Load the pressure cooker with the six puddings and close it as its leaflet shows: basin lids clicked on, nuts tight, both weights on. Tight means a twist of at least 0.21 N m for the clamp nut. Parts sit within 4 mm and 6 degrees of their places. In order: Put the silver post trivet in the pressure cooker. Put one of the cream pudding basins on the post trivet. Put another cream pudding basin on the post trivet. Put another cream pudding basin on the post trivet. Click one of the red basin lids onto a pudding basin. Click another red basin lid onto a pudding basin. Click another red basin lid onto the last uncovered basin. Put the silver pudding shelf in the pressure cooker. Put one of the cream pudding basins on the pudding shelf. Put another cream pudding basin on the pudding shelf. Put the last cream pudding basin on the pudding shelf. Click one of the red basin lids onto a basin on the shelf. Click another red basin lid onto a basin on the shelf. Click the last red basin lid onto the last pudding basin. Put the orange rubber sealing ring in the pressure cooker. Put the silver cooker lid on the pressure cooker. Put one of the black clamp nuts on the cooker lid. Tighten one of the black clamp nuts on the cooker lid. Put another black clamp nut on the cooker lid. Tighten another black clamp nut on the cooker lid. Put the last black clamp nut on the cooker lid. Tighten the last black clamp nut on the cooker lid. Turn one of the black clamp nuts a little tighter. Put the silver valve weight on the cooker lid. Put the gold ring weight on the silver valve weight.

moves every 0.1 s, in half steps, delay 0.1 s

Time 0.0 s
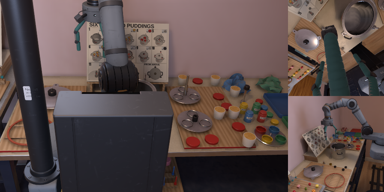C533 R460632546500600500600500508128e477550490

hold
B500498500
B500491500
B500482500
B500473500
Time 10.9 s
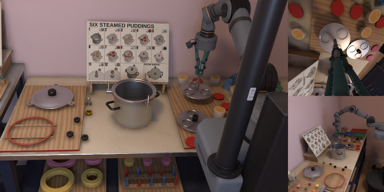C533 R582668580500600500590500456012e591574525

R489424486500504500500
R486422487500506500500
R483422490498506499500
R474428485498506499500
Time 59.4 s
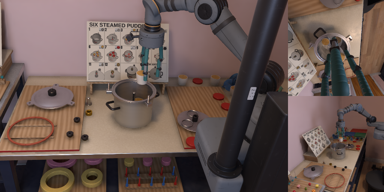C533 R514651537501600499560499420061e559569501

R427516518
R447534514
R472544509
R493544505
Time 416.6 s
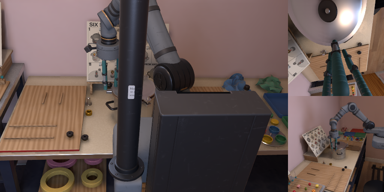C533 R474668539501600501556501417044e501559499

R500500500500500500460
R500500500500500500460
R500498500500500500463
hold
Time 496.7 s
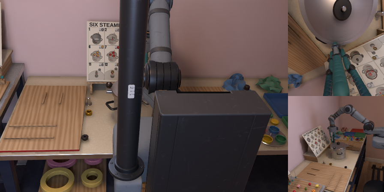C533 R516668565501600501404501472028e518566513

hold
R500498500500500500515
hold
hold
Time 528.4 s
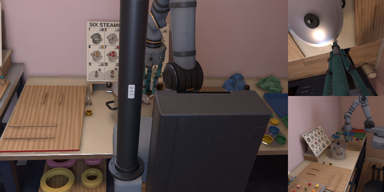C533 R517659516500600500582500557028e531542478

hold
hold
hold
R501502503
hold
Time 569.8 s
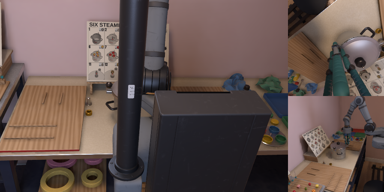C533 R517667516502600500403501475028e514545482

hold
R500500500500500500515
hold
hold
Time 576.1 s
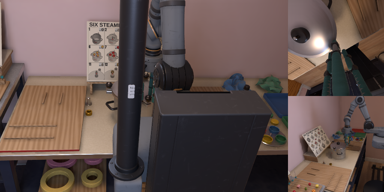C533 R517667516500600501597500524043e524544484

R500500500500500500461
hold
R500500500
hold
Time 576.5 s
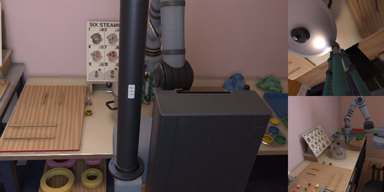C533 R517667516500600501597500524028e524544484

hold
hold
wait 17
R500500500500518500500
R500500500500550500500
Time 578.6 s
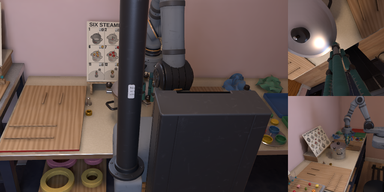C533 R517667516500600501597500524028e524544484

R500500500500570500500
R500500500499576502500
R500500500499578502500
R500500500500578500500
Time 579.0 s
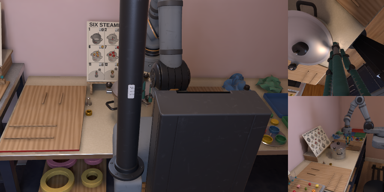C533 R517667516500600500597500477028e523544484

R500500500500578500500
R500500500500578500500
R500500500500578500500
R500500500500578500500
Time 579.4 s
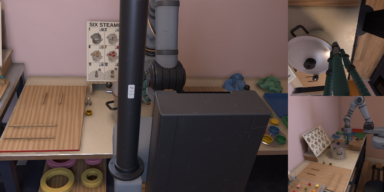C533 R517667516500600500567500426028e521544484

R500500500500576500500
R500500500500576500500
R500500500500578500500
R500500500502578501500
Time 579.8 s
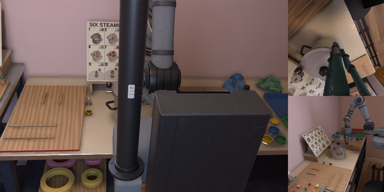C533 R517667516500600500514500401028e519544483

R500500500502578501500
R500500500499576502500
R500500500499576502500
R500500500502578501500
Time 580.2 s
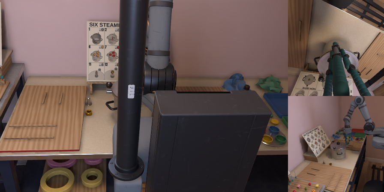C533 R517667516500600500456500410028e517545483

R500500500502578501500
R500500500500578500500
R500500500500576500500
R500500500502558501500
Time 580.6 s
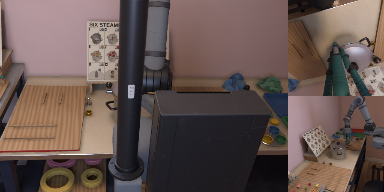C533 R517667516500600500413500451028e515545482

R500500500502528501500
hold
hold
R500500500500500500515
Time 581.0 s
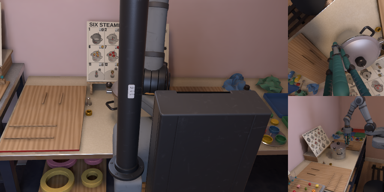C533 R517667516500600500403500476028e515545481

hold
hold
hold
hold
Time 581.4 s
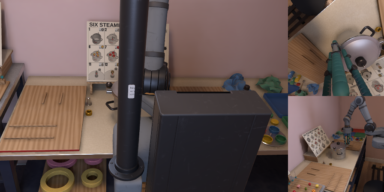C533 R517667516500600500403500476043e514545482

hold
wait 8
R500500500500486500500
R500500500500462500500
R500500500500444500500
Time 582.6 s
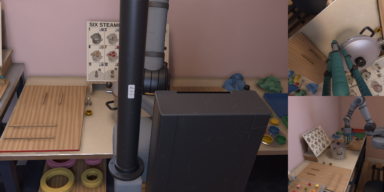C533 R517667516500600500404500472043e515545481

R500500500500440500500
R500500500500440500500
R500500500500440500500
R500500500500440500500
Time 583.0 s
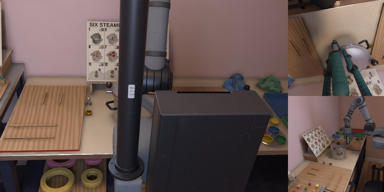C533 R517667516500600501425501433043e516545482

R502500501500440500500
R501500498500440500500
R501500498500442500500
R500500500500440500500
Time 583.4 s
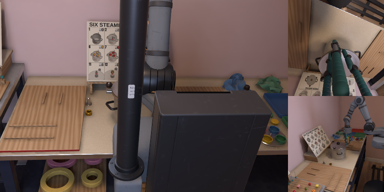C533 R517667516500600501463501407043e517544482

R499500502500440500500
R499500502500440500500
R500500500500440500500
R501500498500440500500
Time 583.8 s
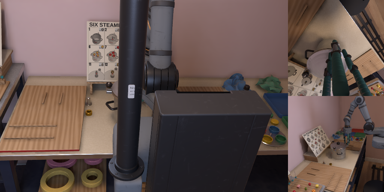C533 R517667516500600501509501400043e518544483

R500500500500442500500
R499500502500442500500
R500500500500440500500
R500500500500440500500
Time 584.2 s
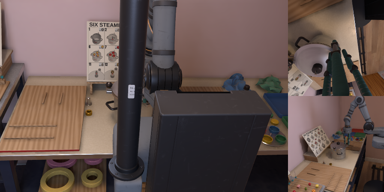C533 R517667516500600501552501415043e519544483

R500500500500440500500
R500500500498440499500
R500500500498440499500
R500500500499440502500
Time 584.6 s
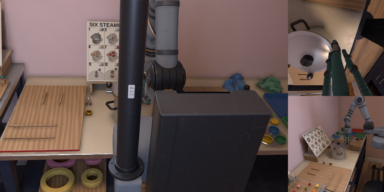C533 R517667516500600501585500448043e521544484

R500500500499442502500
R500500500500442500500
R500500500500440500500
R501500498500440500500
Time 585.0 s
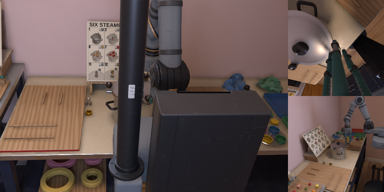C533 R517667516500600501600500491043e523544484

R501500498500454500500
R500500500500478500500
hold
hold
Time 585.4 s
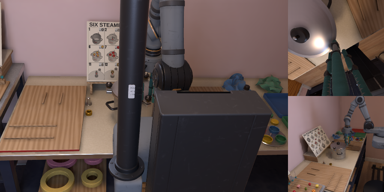C533 R517667516500600501597500524043e524544484

hold
hold
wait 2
R500500500500500500460
R500500500500500500460
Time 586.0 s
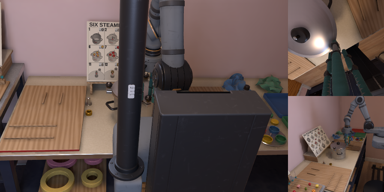C533 R517667516500600501597500524043e524544484

R500500500500500500460
R500500500500500500463
hold
hold
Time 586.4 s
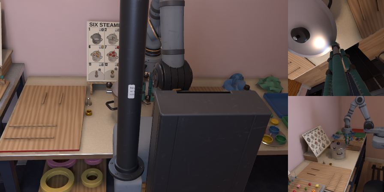C533 R517667516500600501597500524028e524544484

hold
hold
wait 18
R500500500500518500500
R500500500500550500500
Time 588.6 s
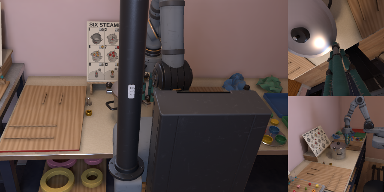C533 R517667516500600501597500524028e524544484

R500500500500572500500
R500500500499578502500
R500500500499576502500
R500500500500576500500
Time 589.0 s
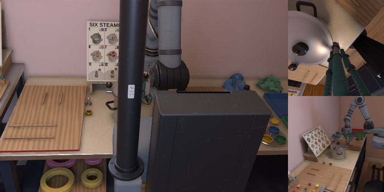C533 R517667516500600501597500476028e522544484

R500500500500578500500
R500500500500578500500
R500500500500578500500
R500500500500578500500
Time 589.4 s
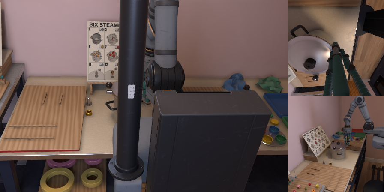C533 R517667516500600501567501426028e520544483

R500500500500576500500
R500500500500576500500
R500500500499578502500
R500500500501578503500
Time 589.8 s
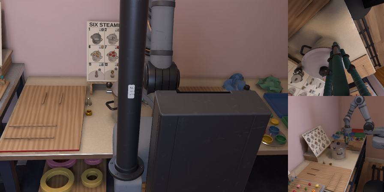C533 R517667516501600501514501401028e518544483

R500500500502578501500
R500500500500578500500
R500500500500578500500
R500500500500576500500
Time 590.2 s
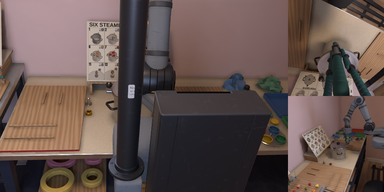C533 R517667516500600501455501411028e516545482

R500500500500576500500
R500500500500578500500
R500500500500580500500
R500500500500562500500
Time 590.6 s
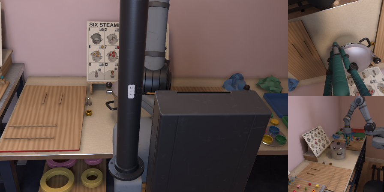C533 R517667516501600500413501450028e515545482

R500500500500528500500
R500500500500508500500
R500500500500496500500
R500500500500496500500
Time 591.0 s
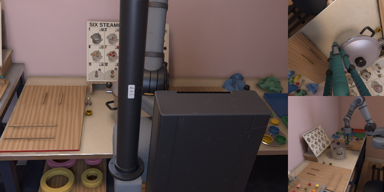C533 R517667516501600500403501475028e514546481

hold
hold
hold
R500500500500500500515
hold
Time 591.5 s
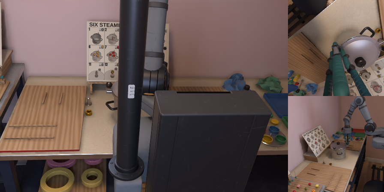C533 R517667516501600500403501474028e514546481

hold
hold
hold
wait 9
R500500500500486500500
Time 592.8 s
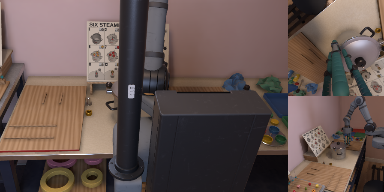C533 R517667516501600500403501474043e514546481

R500500500500462500500
R500500500500446500500
R500500500500440500500
R500500500500438500500
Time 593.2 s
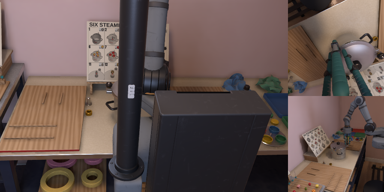C533 R517667516501600500413501451043e515545482

R502500501500440500500
R500500500500440500500
R500500500500440500500
R500500500500440500500
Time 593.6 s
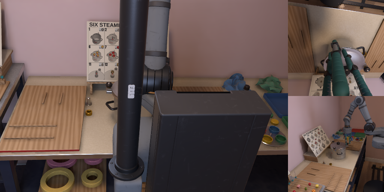C533 R517667516501600501445501417043e516545482

R500500500500454500500
R500500500500480500500
hold
hold
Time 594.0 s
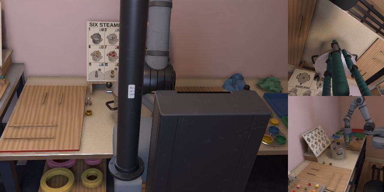C533 R517667516501600501474501403043e516545482

hold
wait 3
R500500500500500500460
R500500500500500500460
R500500500500500500460
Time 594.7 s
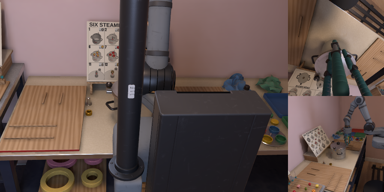C533 R517667516501600501474501404041e516545482

R500500500500500500461
hold
hold
hold
